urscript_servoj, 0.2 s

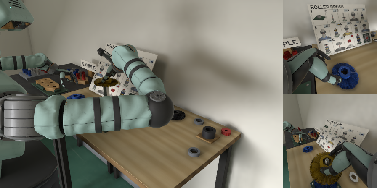R joints 87 58 -52 112 107 -60 73, 493 7 211, -32 56 -76, 87 50 0, 25, tips 13 12 104, 12 62 105, 6 37 53. L joints 12 84 -3 96 132 -50 20, 517 393 70, 0 -64 -77, -100 0 0, 41, tips 12 -3 104, 13 -76 105, 5 -36 62. Torso joints 155. Base. Camera -31 -766 537, 63 67 -39, 73 -68 0
servoj([1.5151, 1.0113, -0.8991, 1.9532, 1.8712, -1.0518, 1.2818]) # right
rq_move(175) # right
set_thumb([0.013, 0.012, 0.104]) # right
set_index([0.012, 0.062, 0.105]) # right
set_middle([0.006, 0.037, 0.053]) # right
servoj([0.2108, 1.4740, -0.0451, 1.6831, 2.3115, -0.8784, 0.3496]) # left
rq_move(126) # left
set_thumb([0.012, -0.003, 0.104]) # left
set_index([0.013, -0.076, 0.105]) # left
set_middle([0.005, -0.036, 0.062]) # left
set_torso([0.155])
set_base([0.000, 0.000, 0.0000])

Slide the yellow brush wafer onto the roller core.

servoj([1.4866, 1.0081, -0.9049, 1.9620, 1.8402, -1.0332, 1.2734]) # right
rq_move(221) # right
set_thumb([0.014, 0.029, 0.101]) # right
set_index([0.014, 0.046, 0.101]) # right
set_middle([0.006, 0.037, 0.054]) # right
servoj([0.2121, 1.4741, -0.0462, 1.6831, 2.3108, -0.8783, 0.3503]) # left
set_index([0.013, -0.075, 0.105]) # left
set_base([0.000, 0.000, 0.0002])
